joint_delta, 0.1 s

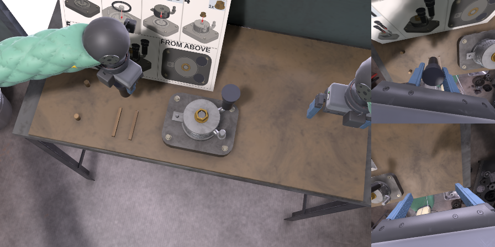R joints 145 80 -121 115 -73 108 47, 575 -537 224, 0 0 -100, -22 -98 0, 106. L joints 102 24 -84 104 -77 98 -135, 690 -56 164, 0 0 -100, -59 -81 -1, 42. Torso joints 488. Camera 319 -196 1047, 29 -1 -96, -2 -100 1

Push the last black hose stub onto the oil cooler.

L508453510493511500542490
